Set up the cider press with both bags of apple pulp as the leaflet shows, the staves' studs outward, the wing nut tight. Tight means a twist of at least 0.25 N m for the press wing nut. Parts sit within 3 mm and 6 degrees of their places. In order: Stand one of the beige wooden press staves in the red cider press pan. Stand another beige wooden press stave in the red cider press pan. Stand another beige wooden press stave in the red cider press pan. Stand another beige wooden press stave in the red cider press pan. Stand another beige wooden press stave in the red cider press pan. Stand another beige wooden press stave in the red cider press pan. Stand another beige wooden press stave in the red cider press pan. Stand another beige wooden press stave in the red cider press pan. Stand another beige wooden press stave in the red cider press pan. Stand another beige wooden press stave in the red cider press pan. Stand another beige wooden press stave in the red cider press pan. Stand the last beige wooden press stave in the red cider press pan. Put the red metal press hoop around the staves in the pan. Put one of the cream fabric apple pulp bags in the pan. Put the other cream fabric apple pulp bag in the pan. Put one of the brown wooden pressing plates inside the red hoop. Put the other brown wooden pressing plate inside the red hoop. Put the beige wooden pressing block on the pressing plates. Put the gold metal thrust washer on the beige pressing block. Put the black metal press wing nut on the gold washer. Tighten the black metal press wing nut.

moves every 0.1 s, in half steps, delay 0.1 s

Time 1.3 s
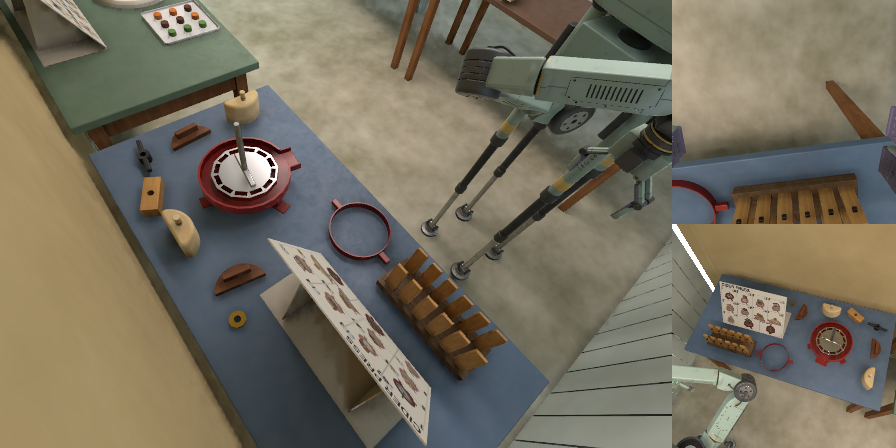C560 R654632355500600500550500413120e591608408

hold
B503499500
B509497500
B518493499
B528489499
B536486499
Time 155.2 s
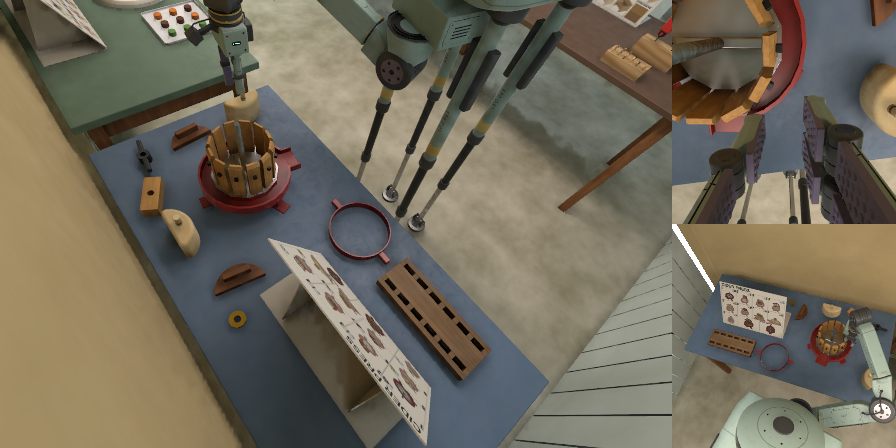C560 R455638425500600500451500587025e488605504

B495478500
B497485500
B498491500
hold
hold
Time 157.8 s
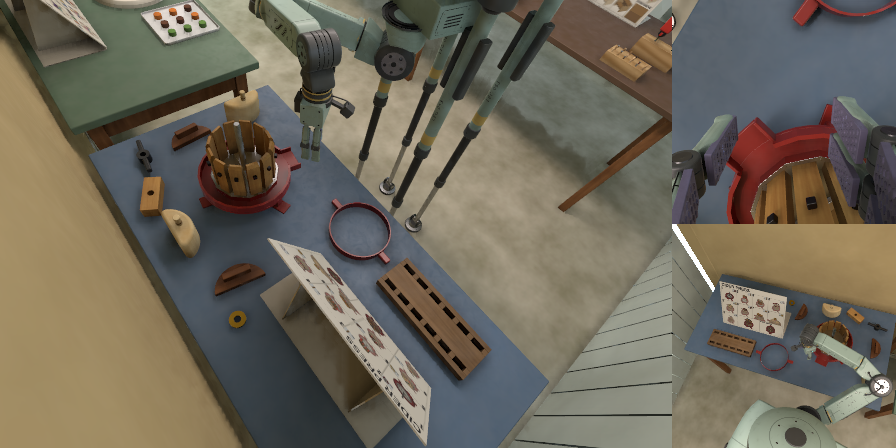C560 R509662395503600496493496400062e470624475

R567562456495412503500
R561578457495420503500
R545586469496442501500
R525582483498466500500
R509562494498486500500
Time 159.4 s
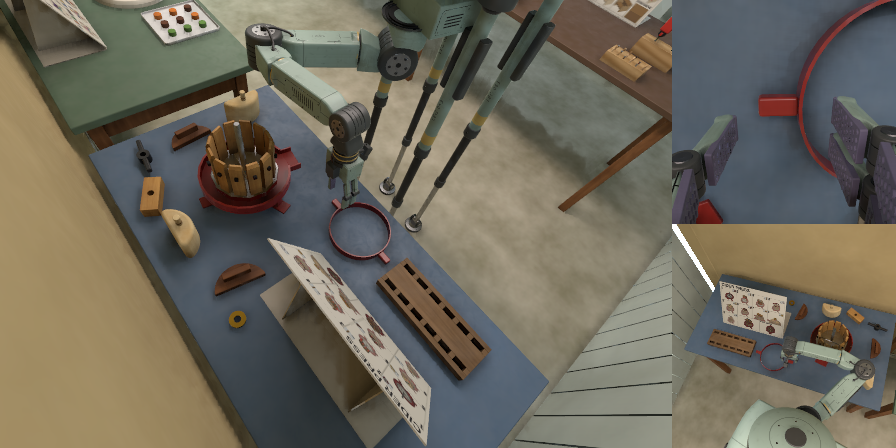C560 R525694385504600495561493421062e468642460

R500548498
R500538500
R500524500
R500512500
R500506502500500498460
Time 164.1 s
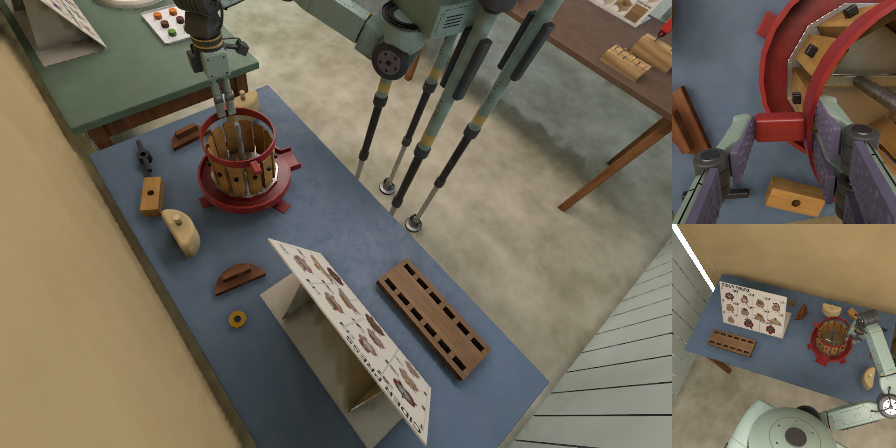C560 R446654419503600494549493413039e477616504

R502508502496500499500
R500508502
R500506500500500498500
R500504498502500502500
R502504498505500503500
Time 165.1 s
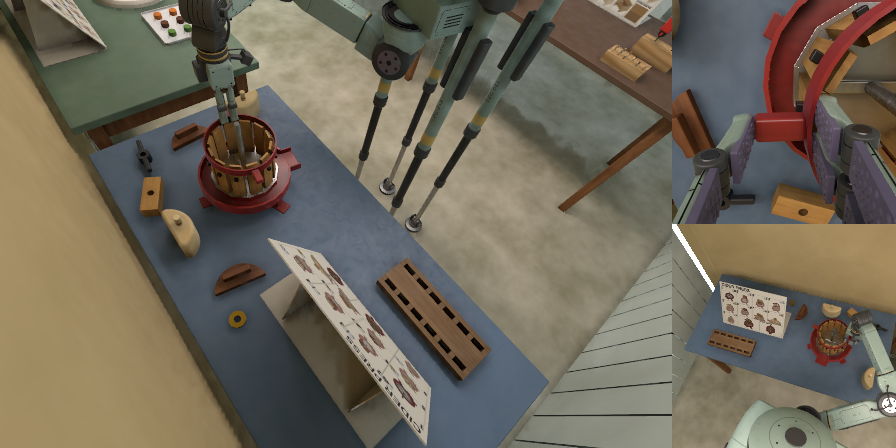C560 R447658419499600501548501413039e477615501

R502500498502500502514
R502500500500500500511
R500500500500500500500
hold
hold
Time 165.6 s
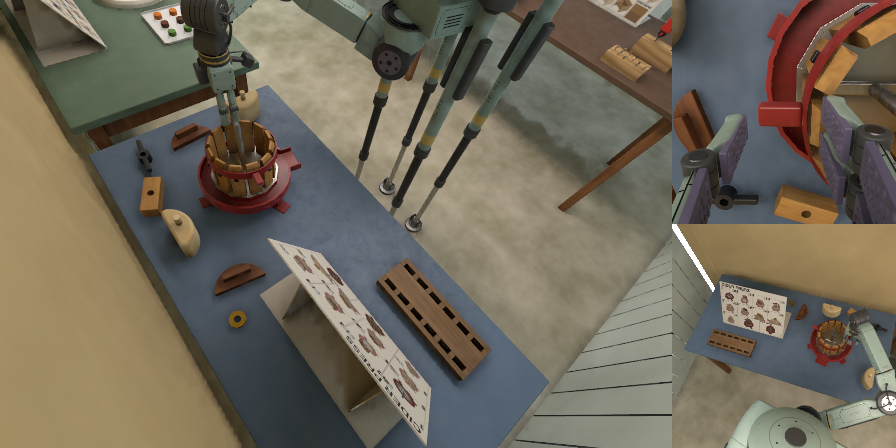C560 R447658418498600503548504413050e477614500

hold
R500480500
R501462504500504500490
R501464526498522500500
R501480557498544500500
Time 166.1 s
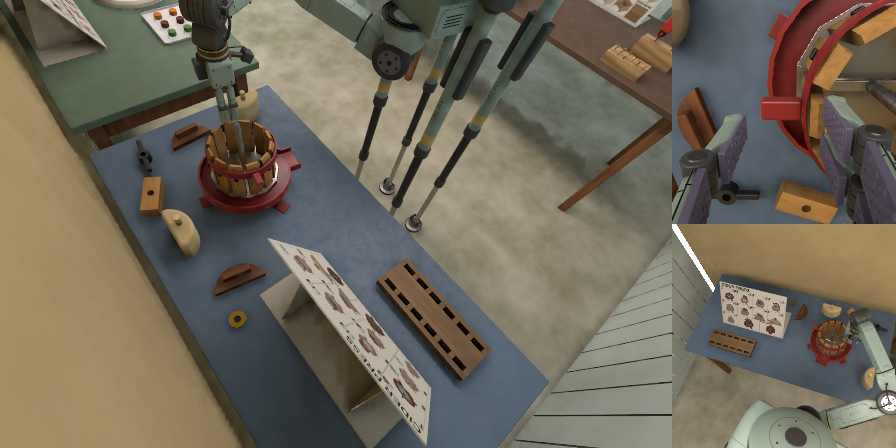C560 R447653419498600503546503411048e478612502

R501496587498566500500
R501510608498582500500
R500520614496588499500
R500526616496590499500e567496591
R500536616498590498500
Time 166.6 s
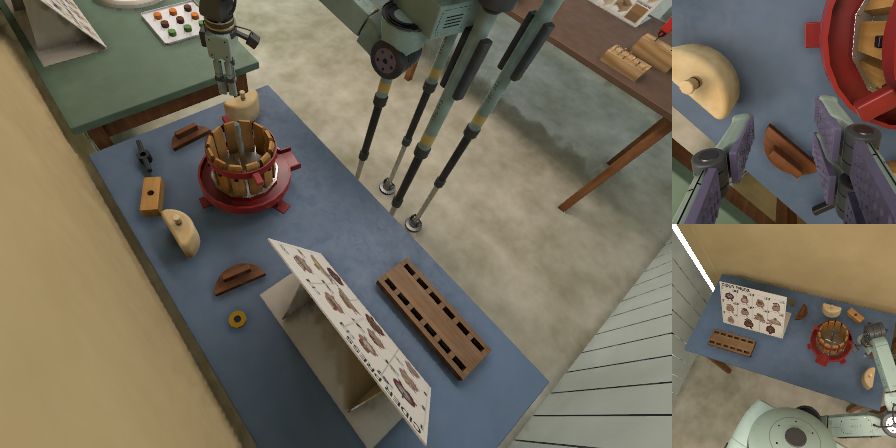C560 R447654446499600500477500403040e493610526

R502544606500584498500
R500558584500568498500
R499562555500544500500
R500552529500524500500
R500534508
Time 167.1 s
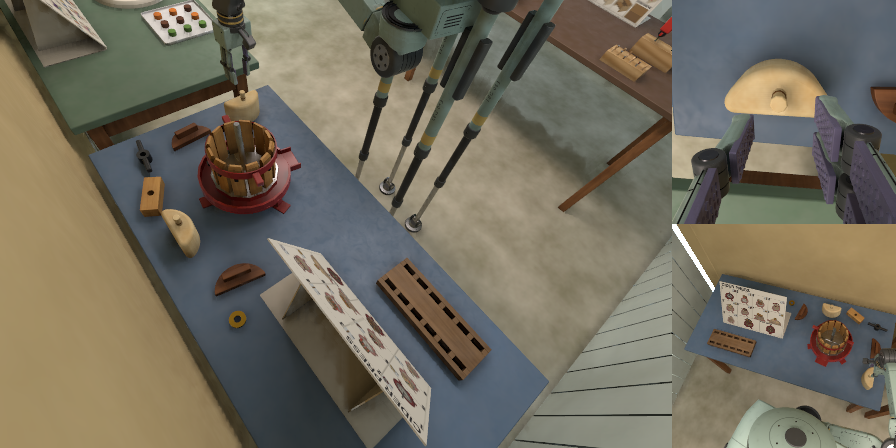C560 R447667467500600500426499432040e504614538

R500518500
R500510500
hold
hold
hold
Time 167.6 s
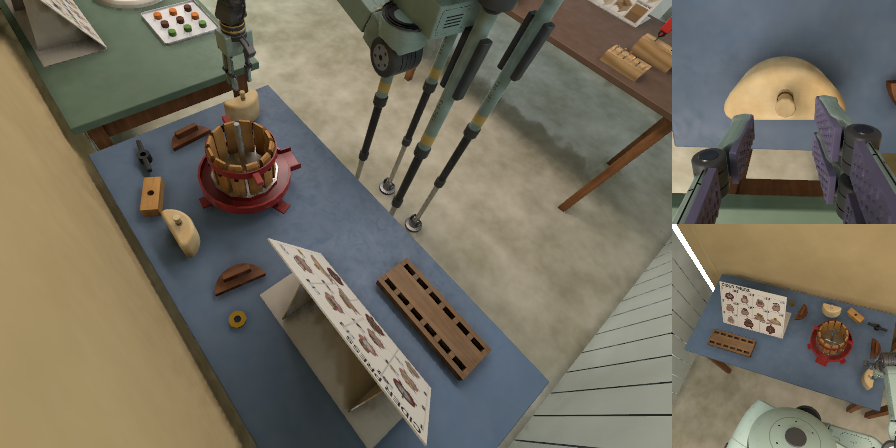C560 R447672468500600500424499435040e504616539

hold
R502518498
R501536496
R501548494
R501548496502498498500
R500538500
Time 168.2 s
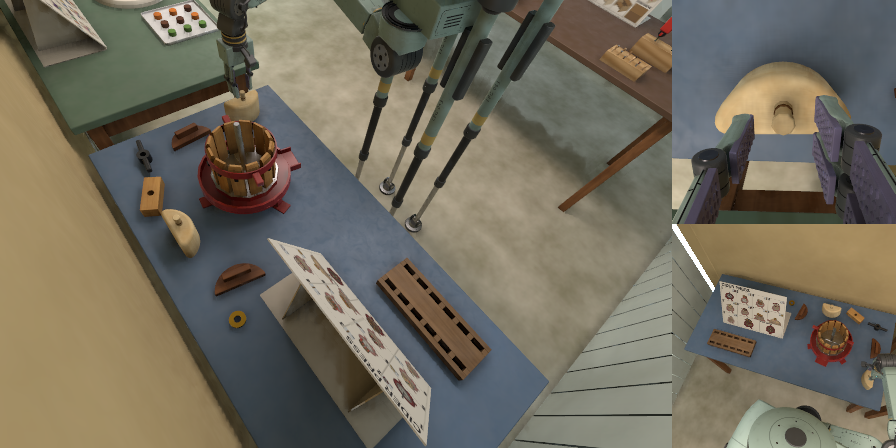C560 R448682468500600500424500435040e503620539

R498524500500500500500
R500512500
R500506500500500500460
hold
R500502500
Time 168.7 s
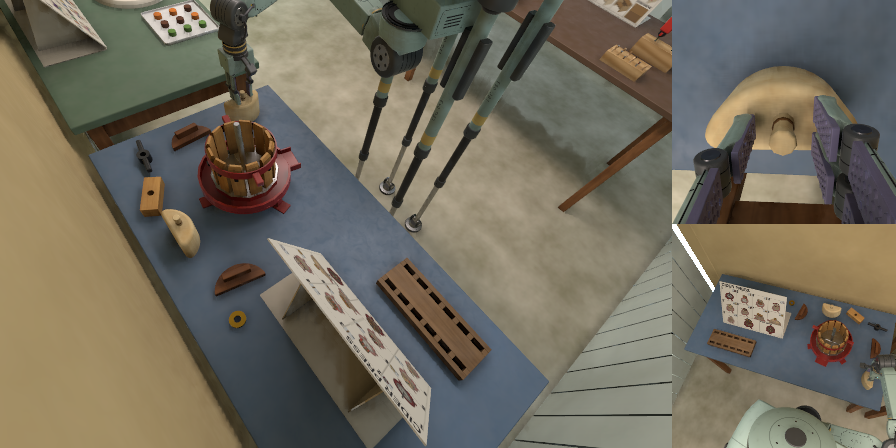C560 R447685468501600500424501434032e502622539

hold
hold
hold
hold
hold
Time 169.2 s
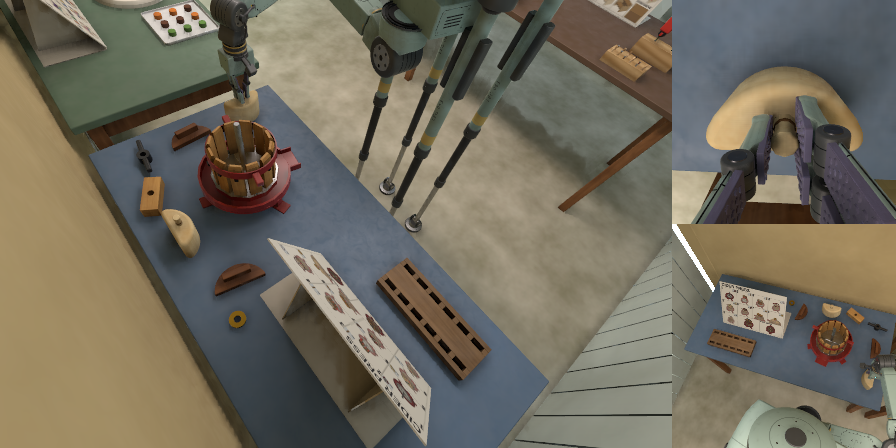C560 R448685468501600500425501434015e502622539

R500494500
R500470500
R498440500
R500406500
R502382500
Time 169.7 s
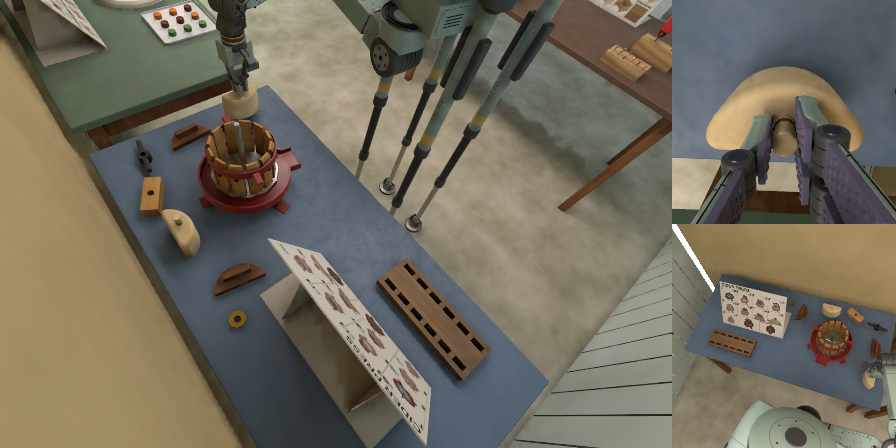C560 R447674468501600500424501434014e503616538

R501368496500498502500
R504370491500494502500
R514374479500486500500
R527386462500476500500e488464468
R543416439500460500500
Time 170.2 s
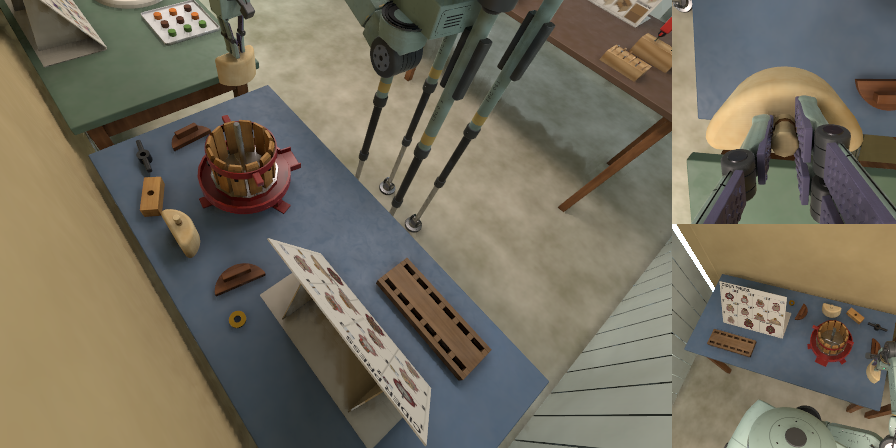C560 R451640463500600500432500427014e504603532

R557444415500444500500
R557470397500434500500
R554482383500428500500
R543486377498426500500e441494418
R531486380498428500500e443494409
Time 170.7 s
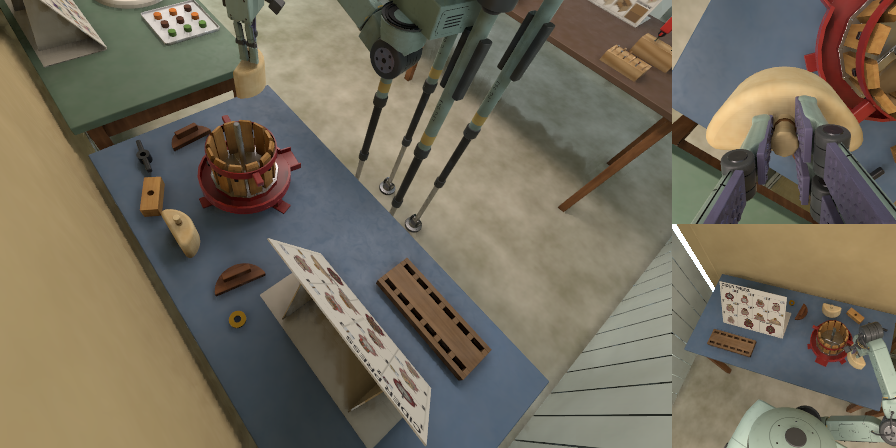C560 R465630434500600500488500401014e491600515

R523486377498430500500e445498395
R512488375500432500500e451500385
R505502389500442500500e461506398
R503516412498454500500
R500524449498472500500
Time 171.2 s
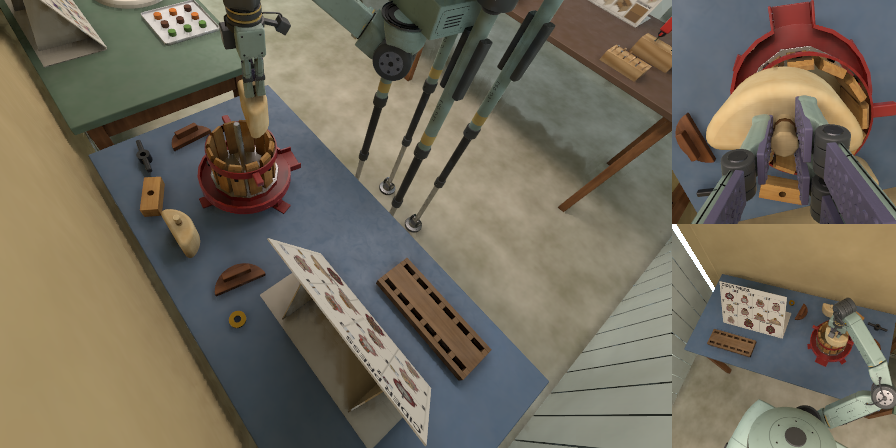C560 R469630404500600501545500411014e479601488

R497526482498490500500
R498520498
R498508502
hold
hold
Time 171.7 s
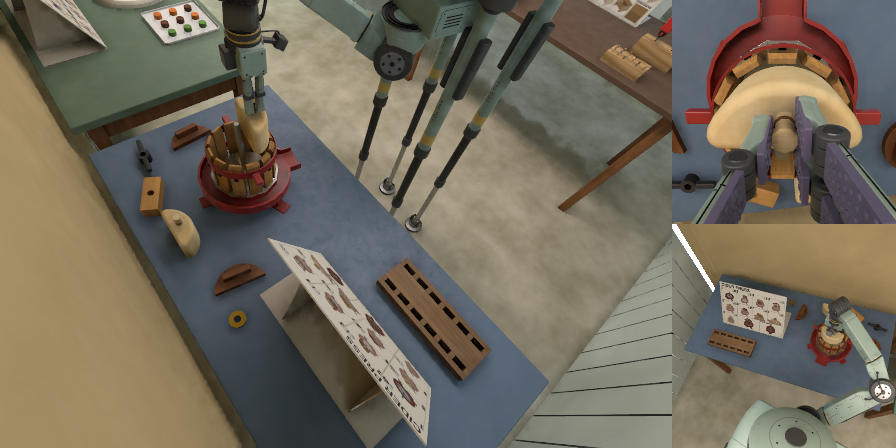C560 R468635402500600500549500413014e477604486

R494508499
R490518500
R492526500
R498532500500502500500
R500544502
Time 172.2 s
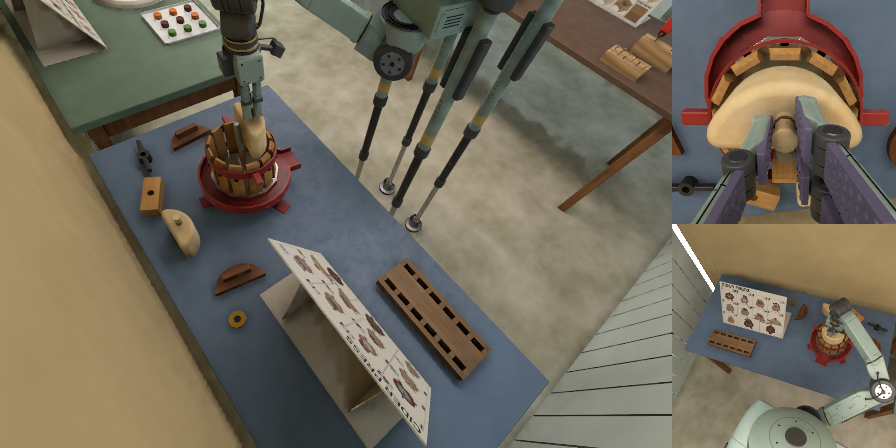C560 R467641401500600500548500412014e476607487

R500554502
R498556500
R498556498
R502558500
R502558500
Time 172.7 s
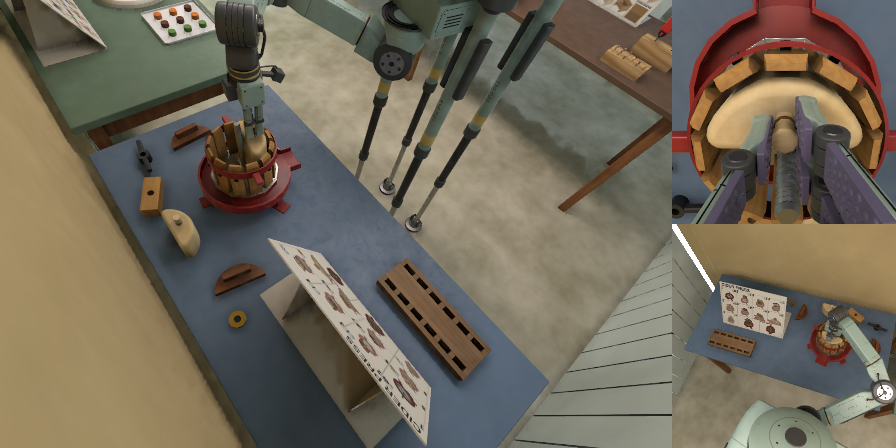C560 R466657401500600500548500412014e474615490

R500544500
R500530500
R500518502
R500512502
R500506500
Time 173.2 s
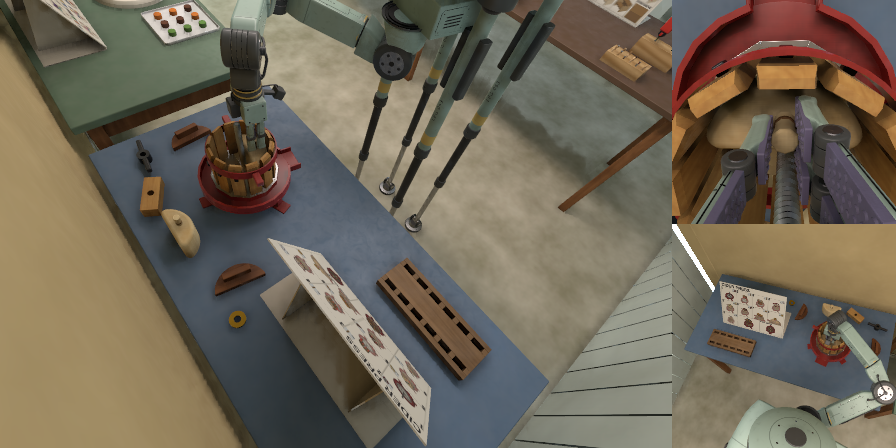C560 R466665402500600500548500412014e473619491

hold
R502504500
hold
hold
R502502500
R504498499
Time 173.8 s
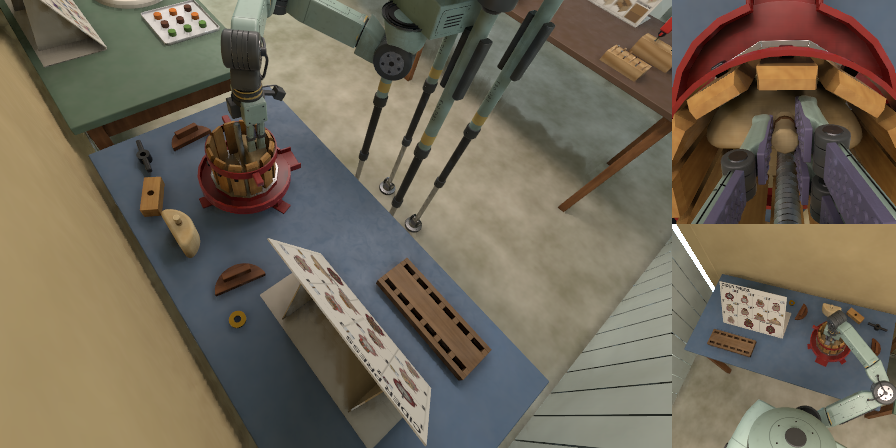C560 R466665401500600500548500412014e473619491

R504496499500498498500
R504500499
R502504500
hold
hold
R500498500500500500500
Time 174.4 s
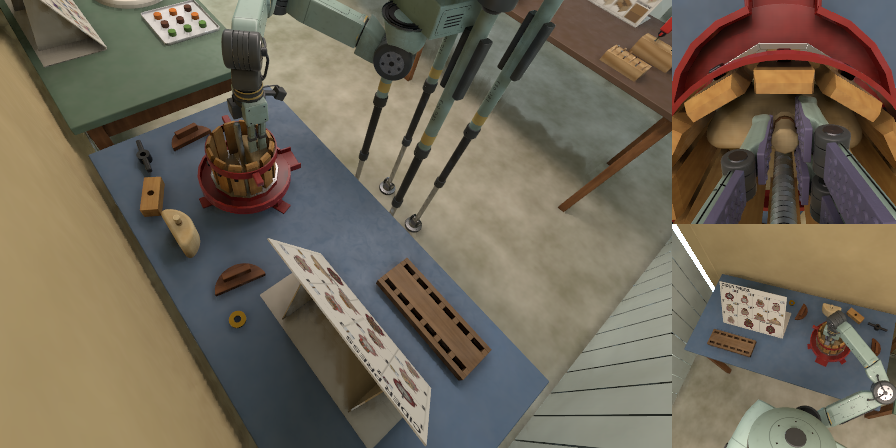C560 R467665401501600500549500413014e473619490

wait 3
R500500500500500500514
R500500500500500500512
hold
hold
R500498500
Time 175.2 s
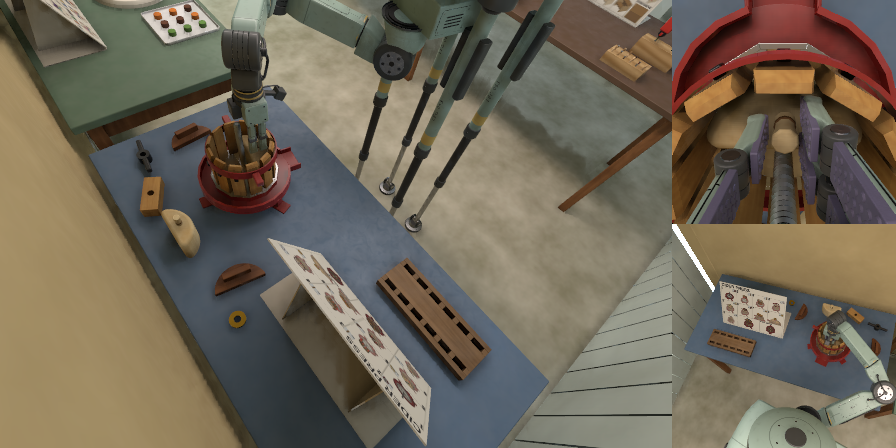C560 R467665401501600500549500413027e473619490

R500482500
R500462500
R502434500
R502412498
R502410498
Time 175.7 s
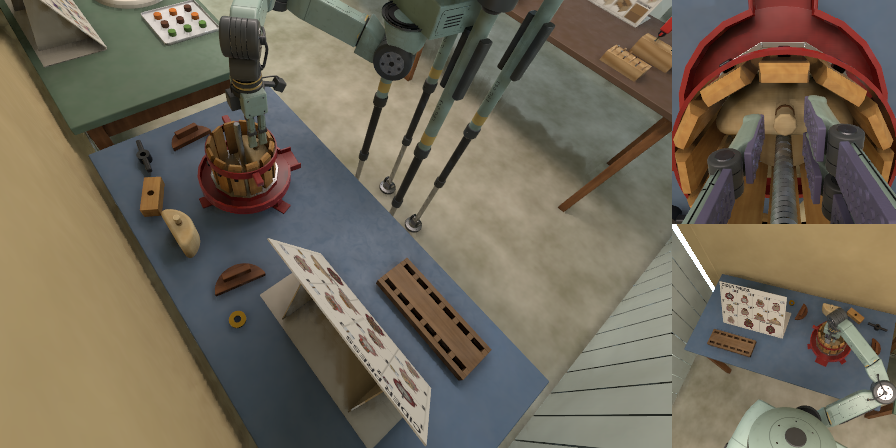C560 R467654401501600500549499413026e474612489

R502426500
R500444500
R500464500
R500482500
hold
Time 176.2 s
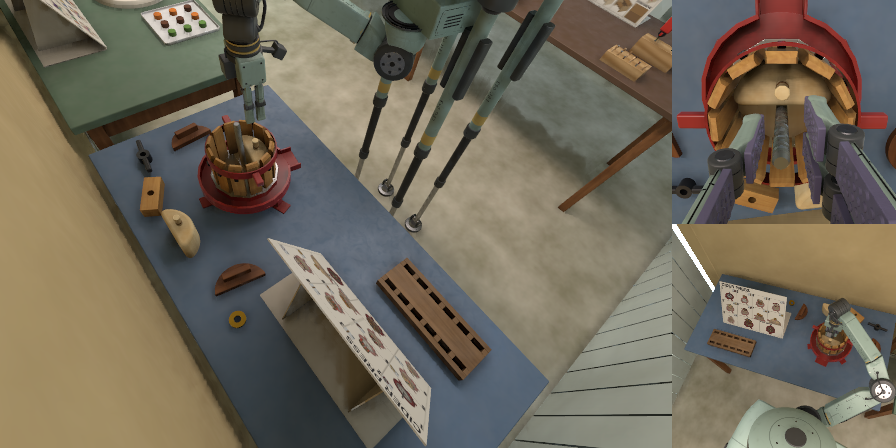C560 R468638401501600500549499413027e476606486

hold
hold
B506503500
B518508501
B532514501
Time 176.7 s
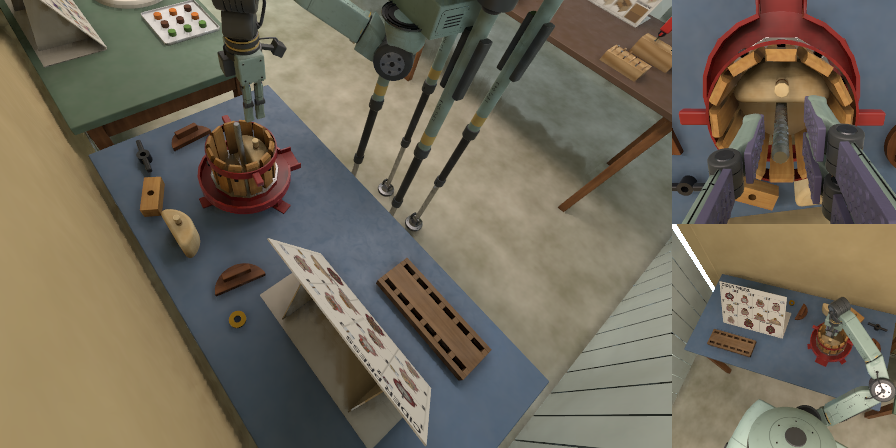C560 R466637399500600499549499413026e474606483

R497506495500500500500 B543519501
B551523501
B554524501
B552523502
B546521502
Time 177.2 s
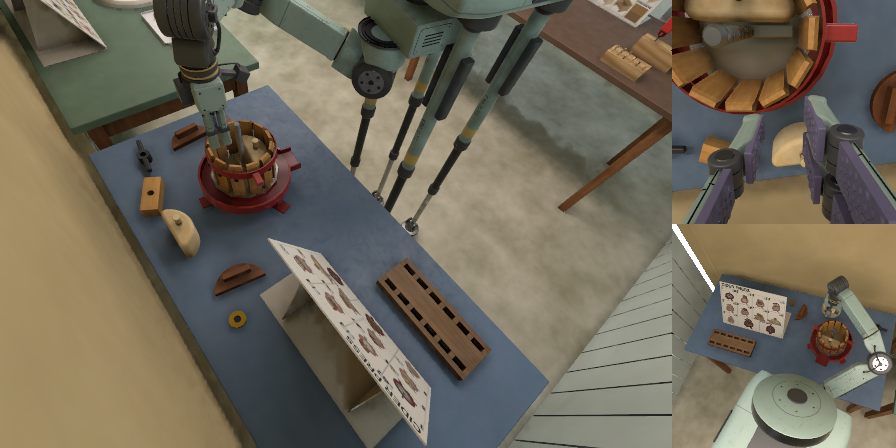C560 R450638376500600500549499413027e460606465

B537517501
R500498502 B526511500
B512505500
hold
hold
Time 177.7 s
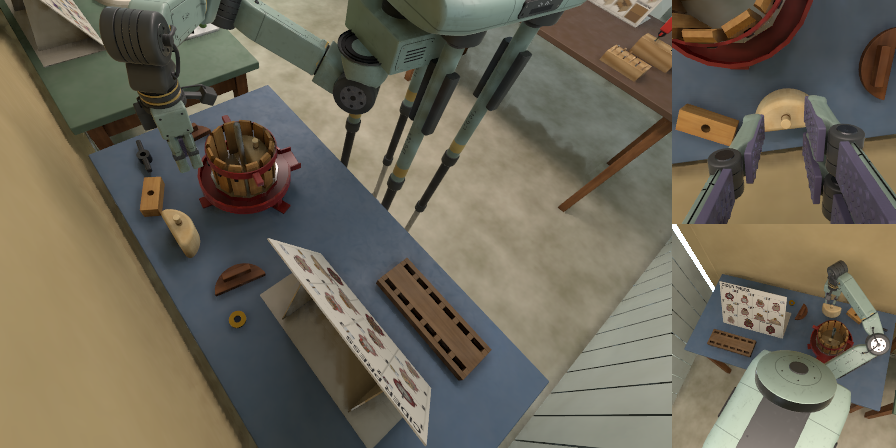C560 R440638363500600500549500413026e448606449

hold
hold
hold
hold
R491490494500498500500
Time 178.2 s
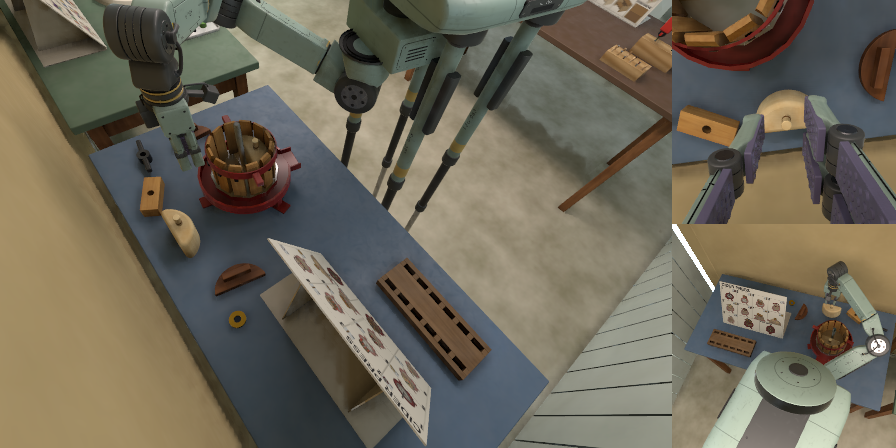C560 R441638364500600499550499413027e449606449

R477490486500494500500
R458522474500490500500
R442560465500488500514
R440590463500488500500
R447606468500488502500
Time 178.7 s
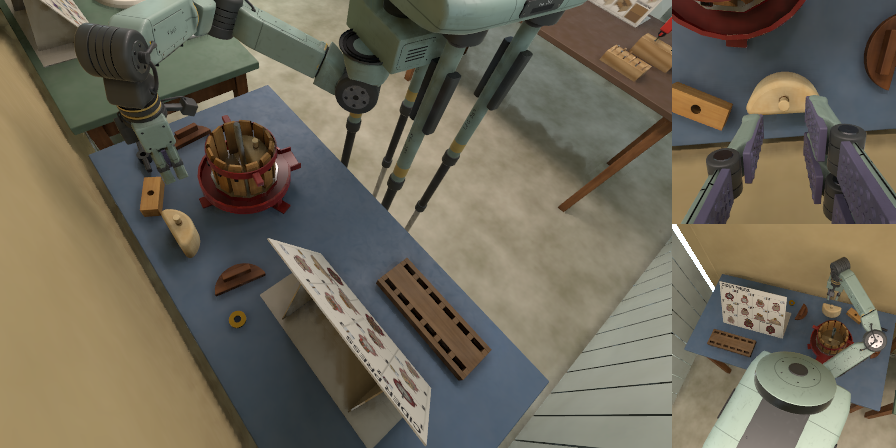C560 R429648356501600500557499418034e445613441

R465604478
R481598487500496502500
R493570495
R500544500
R502524500
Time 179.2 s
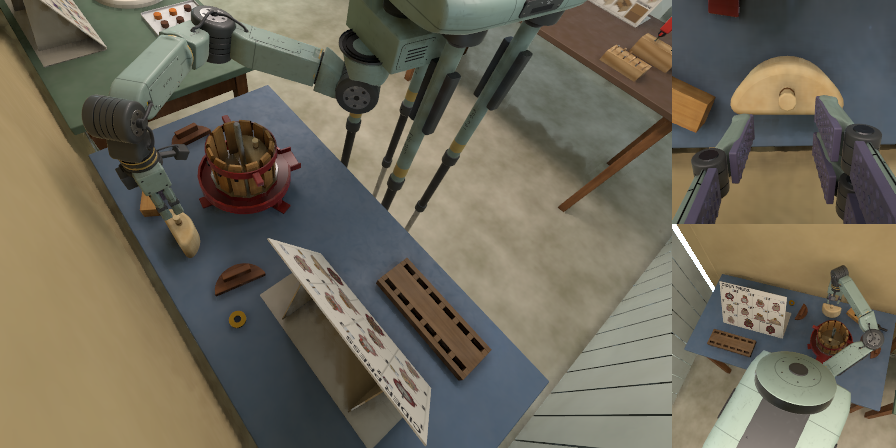C560 R424670353500600501560500420040e442623440

R502512500498500500500
R500504500
hold
hold
R502518500
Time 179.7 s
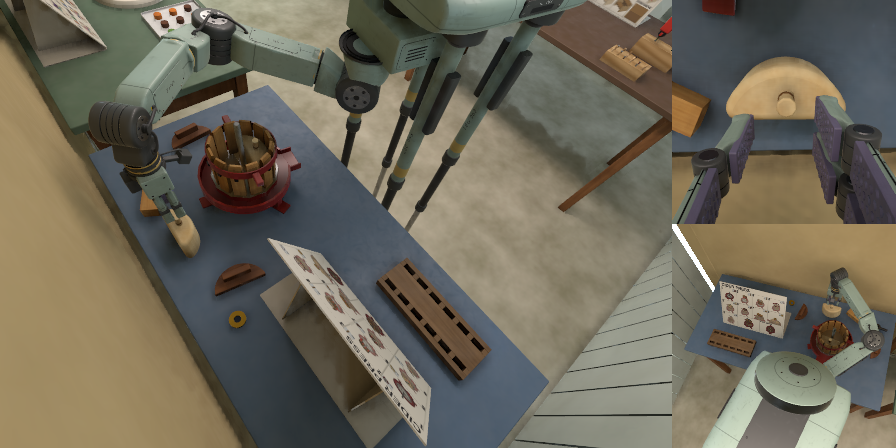C560 R424672353500600500560500420040e442624440

R506538499
R506550499
R506550499
R504540497
R502526498
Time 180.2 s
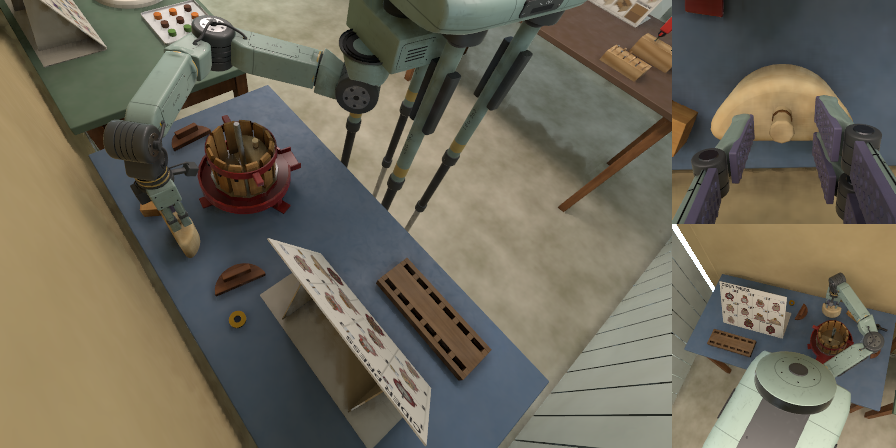C560 R425683353500600500560500420040e441630441

R500512500
R498506500500500500460
hold
hold
hold
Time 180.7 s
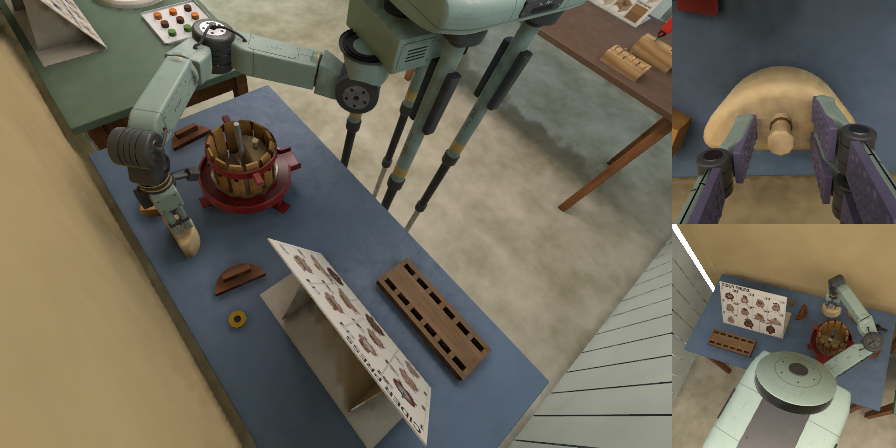C560 R425685353500600500560500420029e441631441

R500500500
hold
hold
hold
R500496500
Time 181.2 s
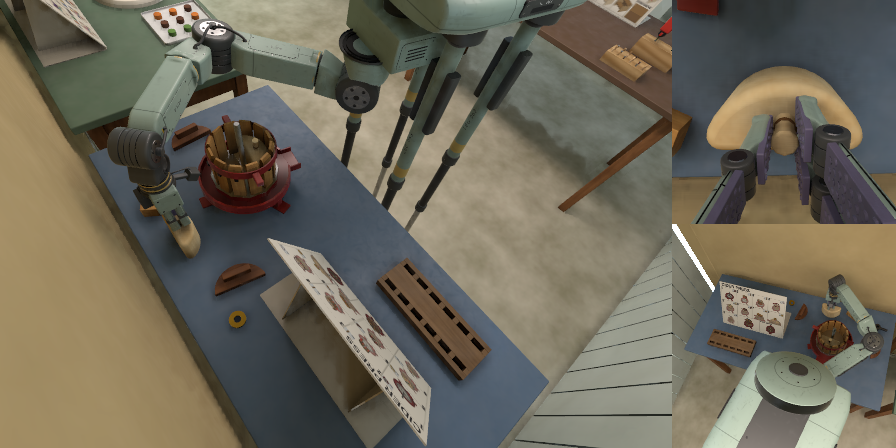C560 R425685353500600500560500420015e441631441

R500472500
R500440500
R500404500
R502380500
R502366502500504502500
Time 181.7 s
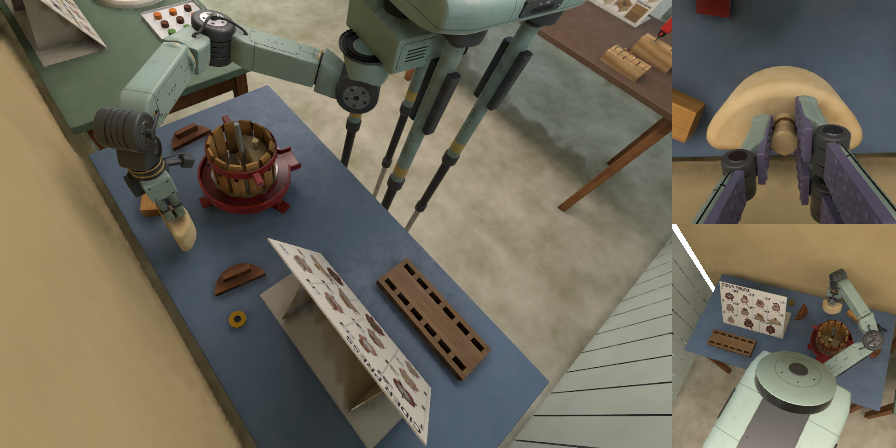C560 R425667352500600500560500420014e443622440

R505370505500510502500
R508378511500526500500
R512392518500546500500
R518414527500568500500
R521442535500584500500
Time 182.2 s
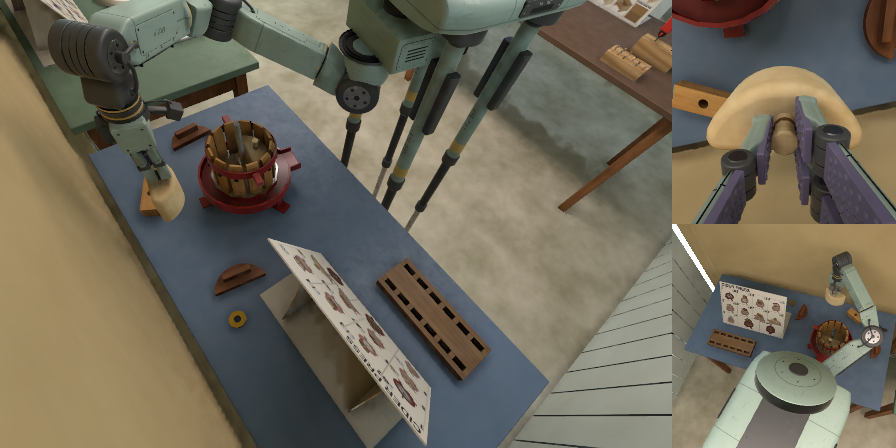C560 R428636357500600500529500404014e448605439

R520466537500592500500
R520484537500592500500
R522492538500592500500
R524492538500592500500e516482542
R524490538500594500500e516486540
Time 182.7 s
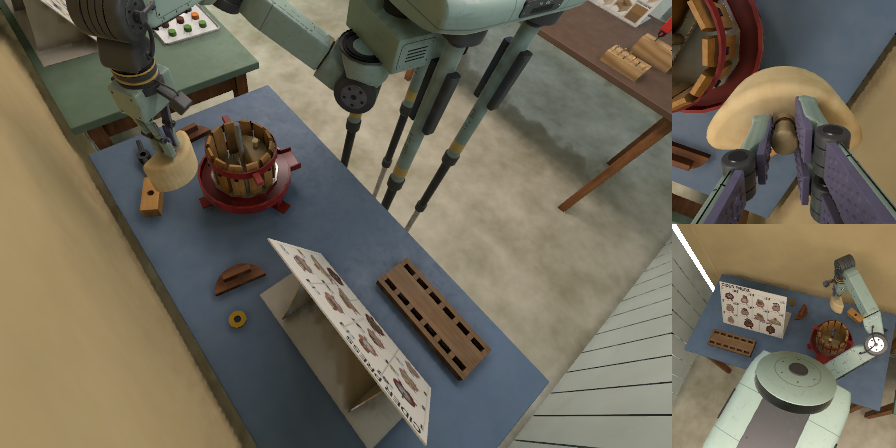C560 R433631366500600500453500412014e453597449

R524492540502594498500e512498538
R526490540500592500500e516494538
R526490538500594500500e514498538
R524488538500594500500e518490537
R521492537500592498500e515496536
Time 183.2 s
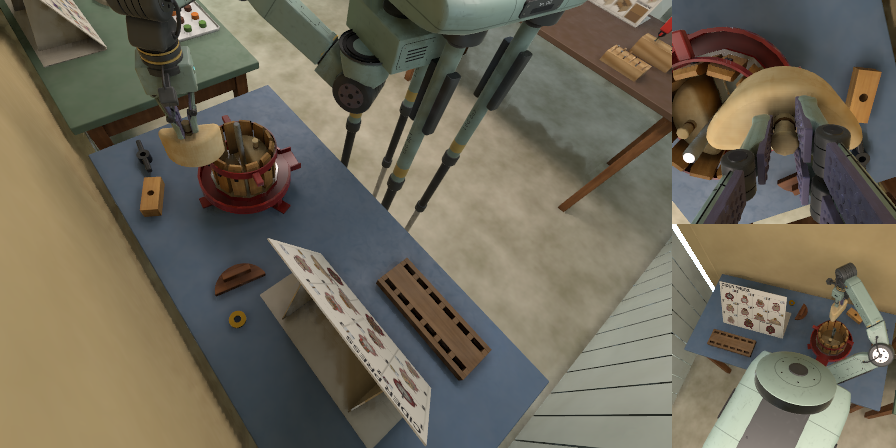C560 R441629377500600500400500491014e458595462

R521492537500592500500e517498535
R522492538502594500500e517500535
R524494538502590498500e517498535
R523500534500586498500e517502535
R518508529500574500500e521496533
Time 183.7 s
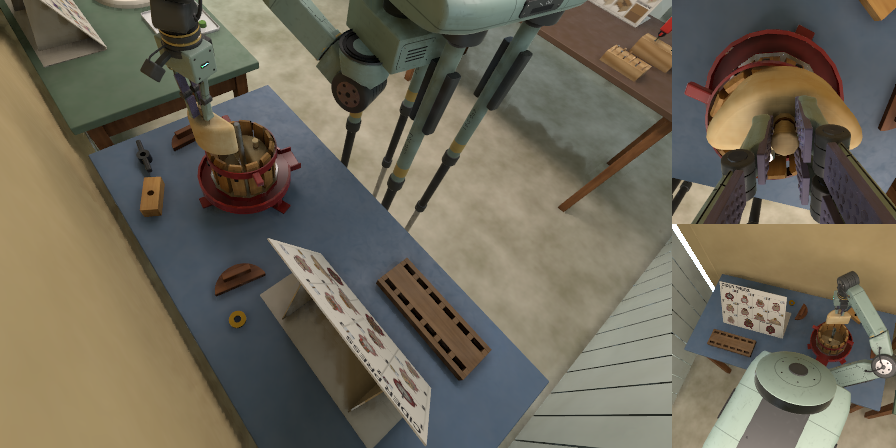C560 R446628387500600500423500564014e462595470

R515514524502556500500e513504526
R509520515502534500500e495522515
R503524505500514500500e487524509
R500518502
R500508500500502500500
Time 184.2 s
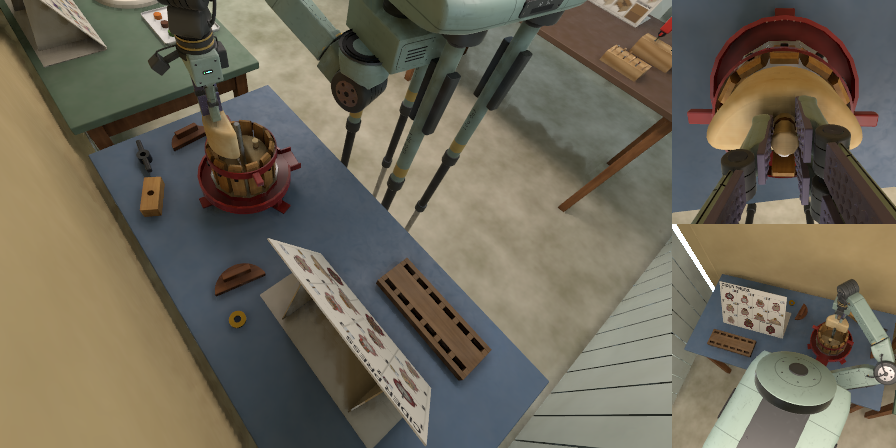C560 R449634391500600500451500587014e463599477

hold
R500498500
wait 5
R502496502
hold
hold
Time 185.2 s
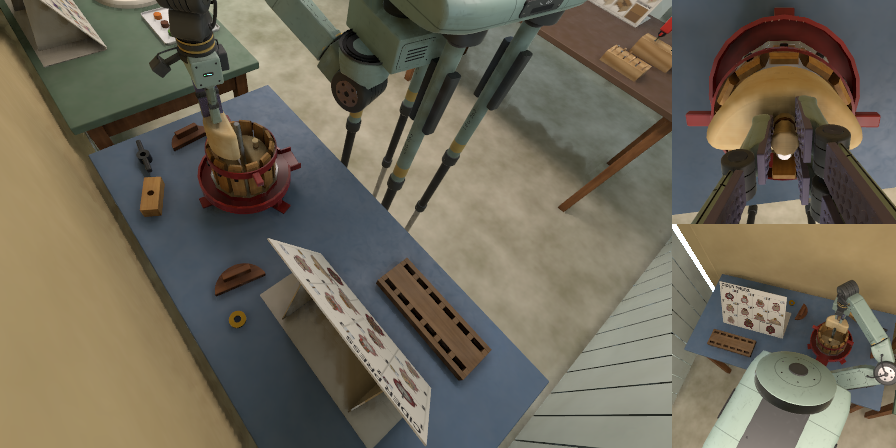C560 R449634391500600500451500587014e463599477

hold
R505510503
R509520504502502500500
R507528503
R502532500
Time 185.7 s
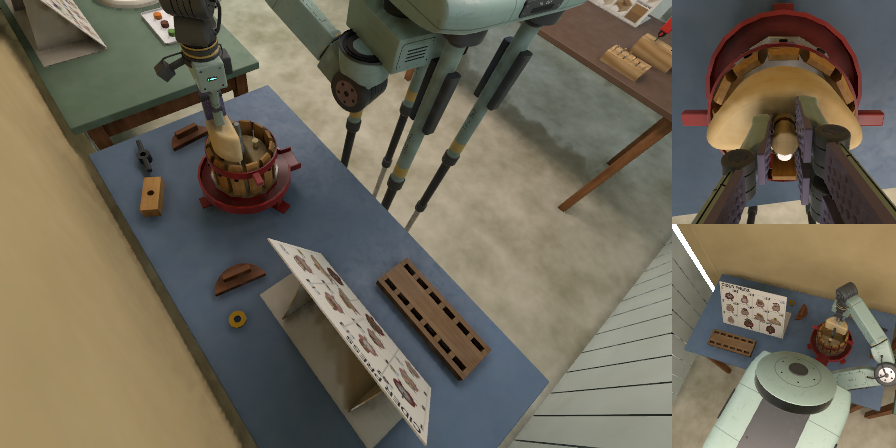C560 R450638392500600501452499588014e463599478

R500546500
R498556500
R498558502
R498556502
R500556500
